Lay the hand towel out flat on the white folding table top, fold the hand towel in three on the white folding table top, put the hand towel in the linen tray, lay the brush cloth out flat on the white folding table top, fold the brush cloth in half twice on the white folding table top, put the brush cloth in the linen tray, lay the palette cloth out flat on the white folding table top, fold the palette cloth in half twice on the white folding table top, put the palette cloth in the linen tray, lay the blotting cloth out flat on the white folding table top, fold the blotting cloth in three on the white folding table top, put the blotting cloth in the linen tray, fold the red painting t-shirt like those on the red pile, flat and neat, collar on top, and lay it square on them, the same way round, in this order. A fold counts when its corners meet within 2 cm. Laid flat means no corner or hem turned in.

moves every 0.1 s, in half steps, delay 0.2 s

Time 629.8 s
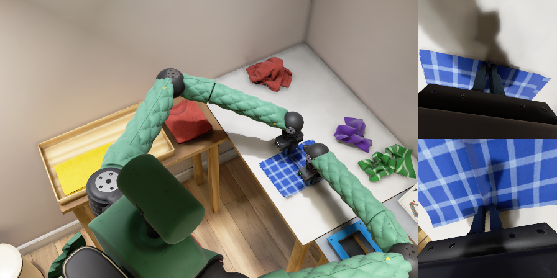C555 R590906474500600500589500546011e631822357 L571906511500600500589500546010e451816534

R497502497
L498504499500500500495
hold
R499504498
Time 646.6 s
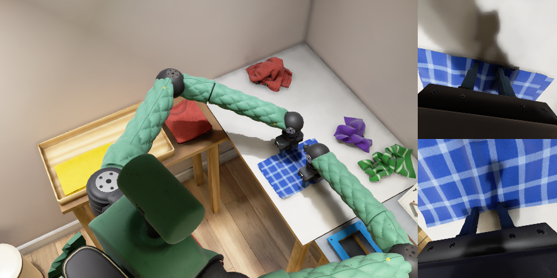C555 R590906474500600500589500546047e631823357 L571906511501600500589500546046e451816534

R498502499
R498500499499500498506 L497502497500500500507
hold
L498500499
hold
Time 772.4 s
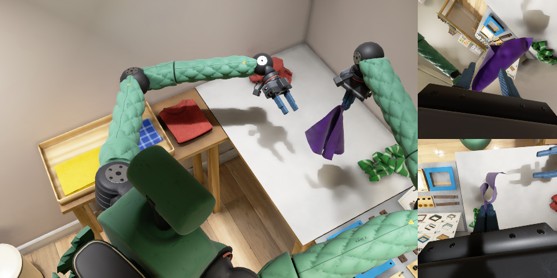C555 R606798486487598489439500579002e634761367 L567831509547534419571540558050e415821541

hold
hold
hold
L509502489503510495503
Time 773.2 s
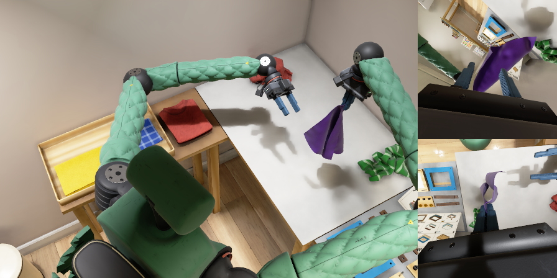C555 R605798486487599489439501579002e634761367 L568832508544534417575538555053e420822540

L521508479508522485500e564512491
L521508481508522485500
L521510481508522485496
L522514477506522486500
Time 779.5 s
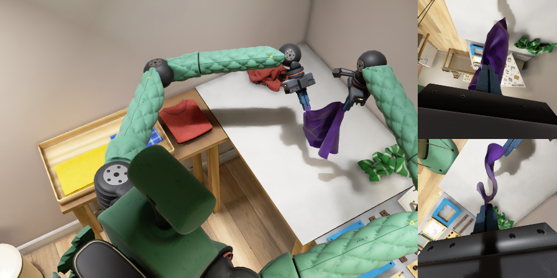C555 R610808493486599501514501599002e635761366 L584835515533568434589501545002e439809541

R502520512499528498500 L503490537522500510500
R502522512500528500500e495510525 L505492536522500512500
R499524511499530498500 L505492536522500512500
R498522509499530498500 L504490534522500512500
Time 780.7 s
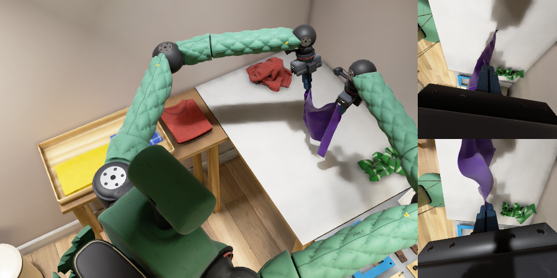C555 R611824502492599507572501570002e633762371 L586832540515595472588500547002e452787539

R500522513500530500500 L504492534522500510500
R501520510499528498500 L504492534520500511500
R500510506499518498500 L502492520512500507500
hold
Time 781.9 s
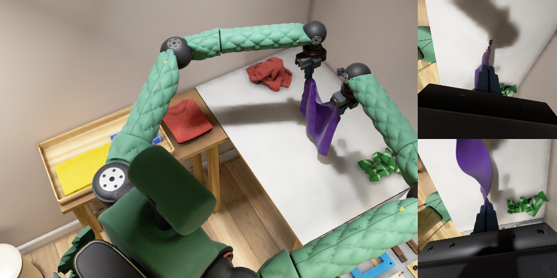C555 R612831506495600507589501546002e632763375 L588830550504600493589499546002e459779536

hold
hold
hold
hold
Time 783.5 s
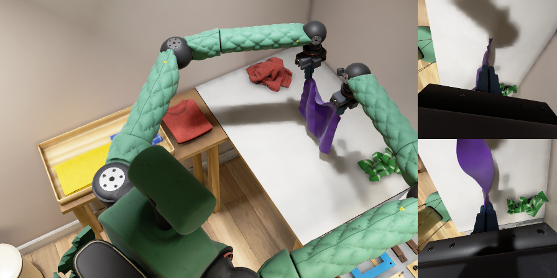C555 R612831506495600507589501546002e632763375 L588830550504600493589499546002e459779536

hold
hold
hold
hold
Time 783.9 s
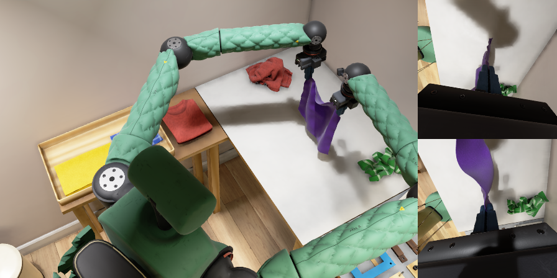C555 R612831506495600507589501546002e632763375 L588830550504600493589499546002e459779536

hold
hold
hold
hold
hold
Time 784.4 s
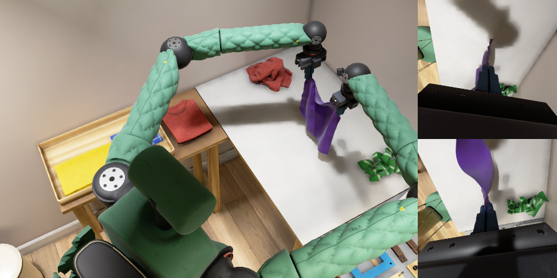C555 R612831506495600507589501546002e632763375 L588830550504600493589499546002e459779536

hold
hold
hold
hold
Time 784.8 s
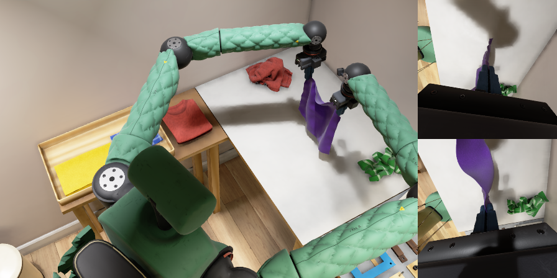C555 R612831506495600507589501546002e632763375 L588830550504600493589499546002e459779536

hold
hold
hold
hold
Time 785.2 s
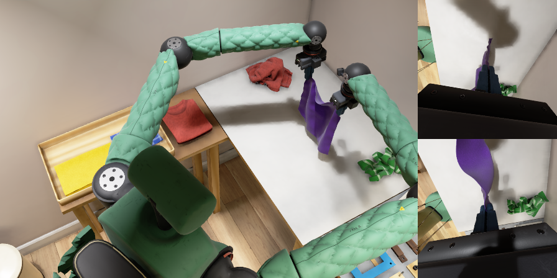C555 R612831506495600507589501546002e632763375 L588830550504600493589499546002e459779536

hold
R497506497498500499500 L492508507502500501500
R496514495493500496500 L486518515507500502500
R496522493490500495500 L482524518509500503500
R496522493493500496500 L484522515509500503500
R496522495495500497500 L486522510507500504500
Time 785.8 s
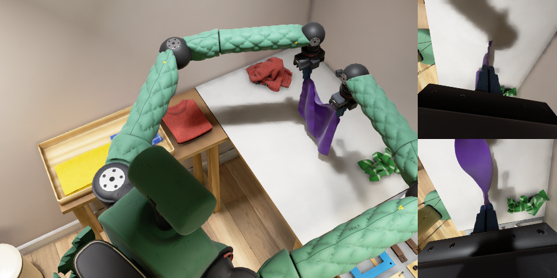C555 R612833505497600504589501546002e631763376 L586833552503600496589499546002e458780537

R496524495495500497500 L490524507
R496526495e494518527 L492526502
R497528497 L494526500
R497516497 L498516499
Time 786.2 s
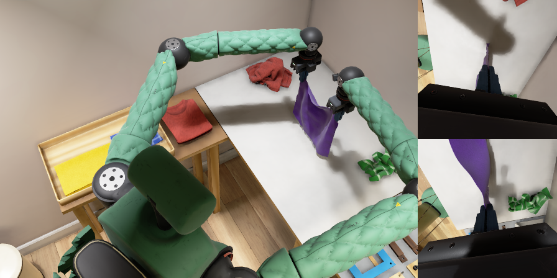C555 R611839504499600500589501546002e631765379 L584839555501600500589499546002e457781537

hold
hold
hold
hold
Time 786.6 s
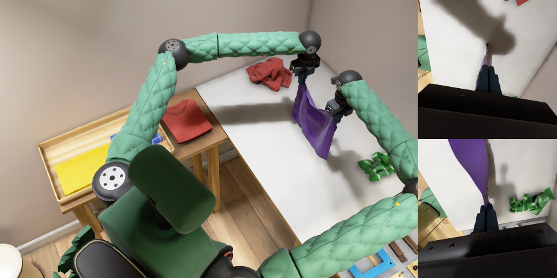C555 R611842504499600500589501546002e631766379 L584842555501600500589499546002e457783538

hold
hold
hold
hold
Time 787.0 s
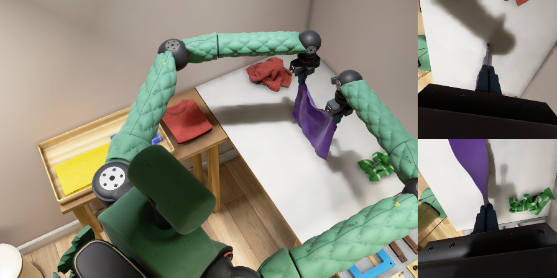C555 R611842504499600500589501546002e631766379 L584842555501600500589499546002e457783538

hold
hold
hold
hold
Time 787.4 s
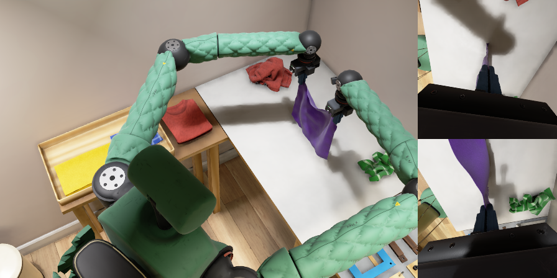C555 R611842504499600500589501546002e631766379 L584842555501600500589499546002e457783538

hold
hold
hold
hold
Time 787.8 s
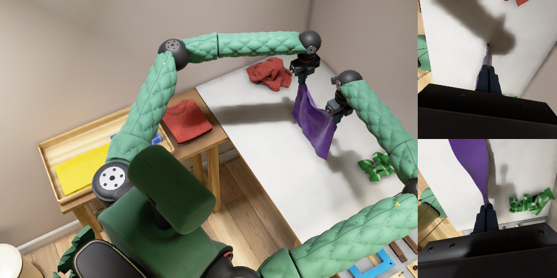C555 R611842504499600500589501546002e631766379 L584842555501600500589499546002e457783538

R487510485503500497500 L482510495503500497500
R473524473504500493500 L464522490505500494500
R463528467505500490500 L454528485505500490500
R458524471505500490500e499504502 L456524480505500488500
R456526473505500488500 L456524478505500488500e455516509
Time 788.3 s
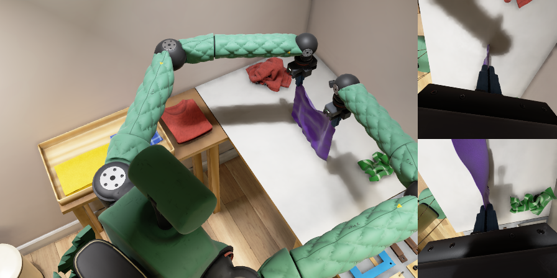C555 R608845502502600501589498546002e632766377 L580845555503600502589497546002e451784539

R457526475507500488500 L457524475505500488500
R460524477507500488500 L460522477507500488500
R461528476505500488500 L459528475505500488500
R460530479505500490500 L462528478505500488500
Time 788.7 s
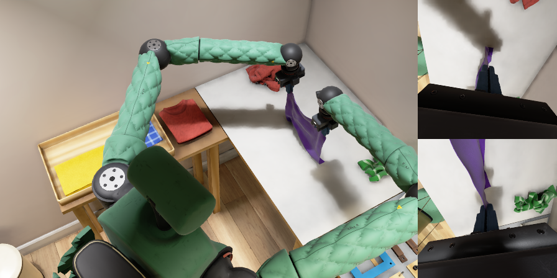C555 R599851496511599506588488546002e632765376 L571851550512599506588487546002e438786542

R460532479507500489500e496508520 L463530480505500488500
R462532478507500488500 L462534478507500488500
R464532477507500488500 L462534478507500488500
R464538477507500488500 L462538478507500488500
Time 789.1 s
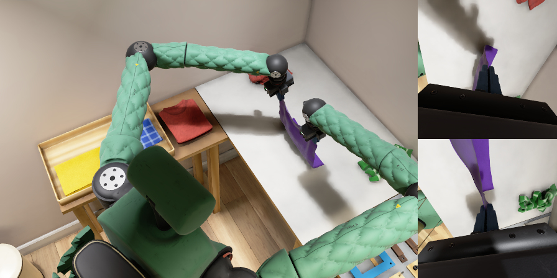C555 R592857493518598509587480545002e632765377 L563857547519598510587478545002e425790543

R467534481507500488500 L467536481507500488500
R466536479507500488500 L469536480507500488500
R469538480507500488500e487516533 L466536479507500488500
R467538481507500488500 L466536477507500488500
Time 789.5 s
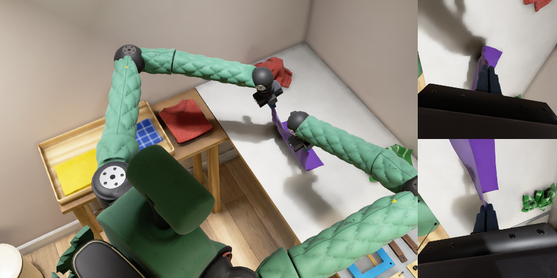C555 R583866488528595515584468544002e630766381 L555866542529594515584467544002e414794543

R467538481507500488500 L465536479507500488500
R467538481507500488500 L467536481507500488500
R468542478507500488500 L469538480506500486500
R469540480507500488500 L469538480507500488500
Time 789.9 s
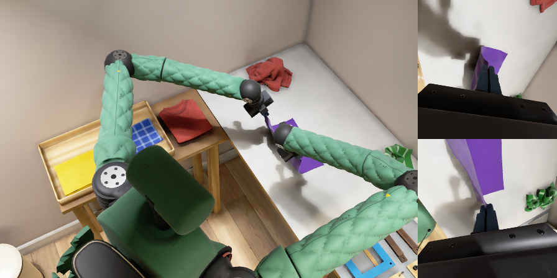C555 R576874485537591519581459542002e628768386 L547874539538591519580458542002e404800542

R467540481507500488500e482528543 L468538478507500488500
R469538480507500488500 L469538480507500488500
R469536480507500488500 L469538480507500488500e472526492
R469540480507500488500 L469538480507500488500
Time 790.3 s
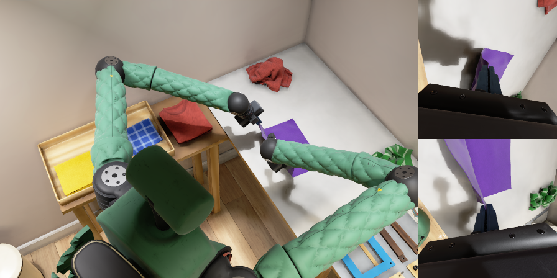C555 R569884481545586524577449540002e625773394 L540883535546586524576448540002e394806540

R470540482507500488500 L469538480507500488500
R469540480505500490500 L467540481507500489500
R466542479505500490500e473540544 L468542483505500490500
R467540481504500493500 L470540482504500493500
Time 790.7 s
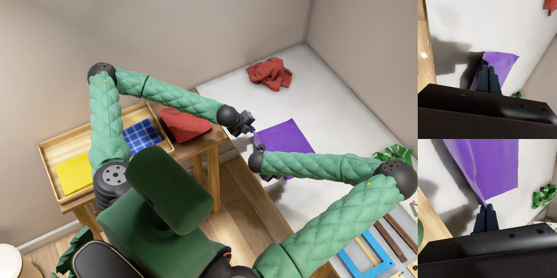C555 R563892478553580528571441537002e621780402 L534891531553580528571440537002e386812538

R470538482502500493500 L472538483504500493500
R481524487 L481522487
hold
hold
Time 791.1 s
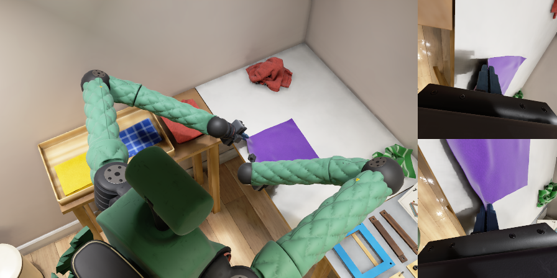C555 R556901474557576530568435535002e616787410 L527901528558575530567434535002e379818535

hold
R499496498502500499500
hold
R494498495 L498498499
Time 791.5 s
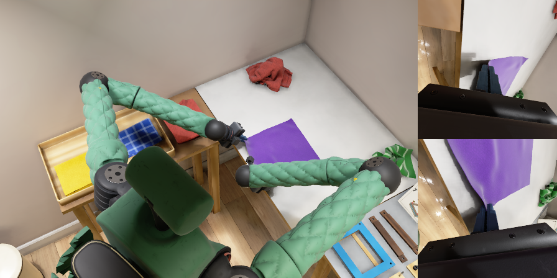C555 R555902473558576530567435535002e616789410 L526902527559575530566434535002e378819535

R489500493 L496500499
R484500490 L495500497e504496501
R484500490 L494498495
R484500490 L493496496
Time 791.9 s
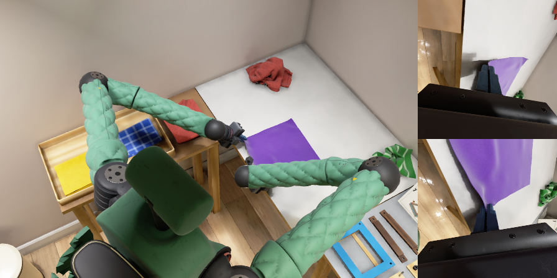C555 R554902473558576530567435535002e615789411 L526902528559575530566434535002e377819535

R487502491 L491500497
R490498495
hold
hold
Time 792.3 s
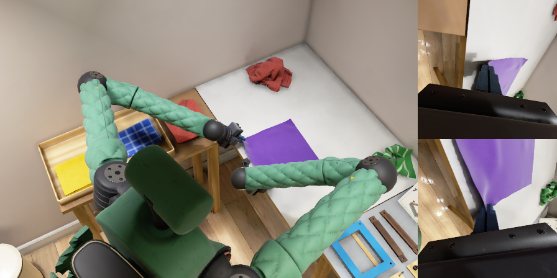C555 R551903471558576530567435535002e614790413 L524902528559575530566434535002e376818534

R501498498
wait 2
R499498498500500500508 L499496498500500500514
L499496498500500500508
hold
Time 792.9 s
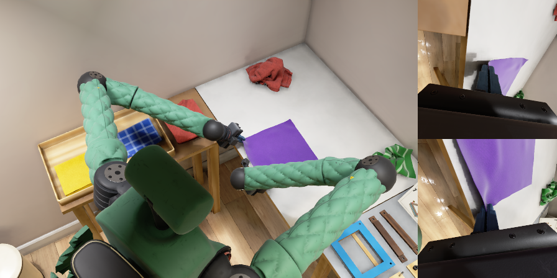C555 R550903471558576530567435535002e614791413 L524902528559575530566434535002e376818534

hold
hold
hold
hold
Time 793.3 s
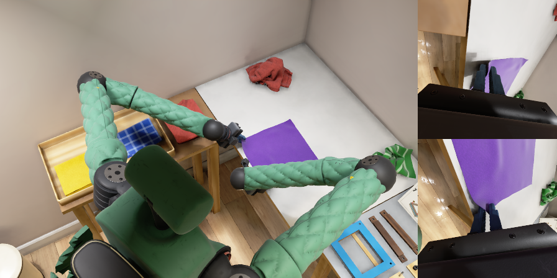C555 R550903471558576530567435535010e614791413 L524902528559575530566434535010e376818534

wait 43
R501496496500500500506 L501498498500500500506
L501496498
hold
R499496498 L499496496
R496490495 L496490495
R489478493 L489480491
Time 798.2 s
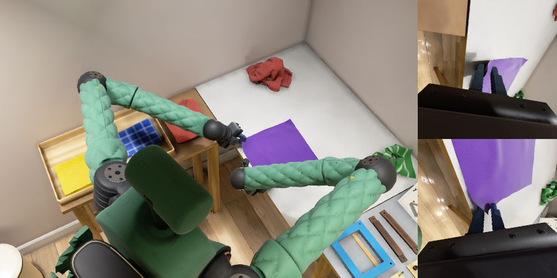C555 R551903471558576530567435535016e614791413 L524902528559575530566434535016e376818534

R484470488e493486506 L484472488
R481468487 L483468486
R482470489 L483468486
R484470488 L484470488
